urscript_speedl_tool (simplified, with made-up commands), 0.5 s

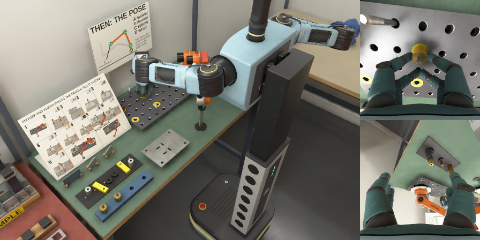R 409 946 1471, -50 87 6, -12 0 -99, 112, tips 19 -66 131, 19 66 131, -19 66 131, -19 -66 131. L -187 1071 1277, 0 100 -1, 61 1 80, 21, tips 19 18 130, 19 -19 131, -19 -6 127, -19 5 126. Base. Camera 1987, 0 70 71, 100 1 0

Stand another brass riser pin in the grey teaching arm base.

right: speedl(in_tool([0.000, -0.001, 0.000, 0.00, 0.00, 0.00]), a=5)
right: rq_move(0)
right: set_thumb([0.000, 0.000, 0.000])
right: set_index([0.000, 0.000, 0.000])
right: set_middle([0.000, 0.000, 0.000])
right: set_ring([0.000, 0.000, 0.000])
left: speedl(in_tool([0.001, -0.001, -0.017, 0.00, 0.00, 0.00]), a=5)
left: rq_move(187)
left: set_thumb([0.000, 0.043, 0.012])
left: set_index([0.000, -0.066, 0.024])
left: set_middle([0.000, -0.036, 0.014])
left: set_ring([0.000, 0.036, 0.014])
set_base([0.000, 0.000, 0.000])
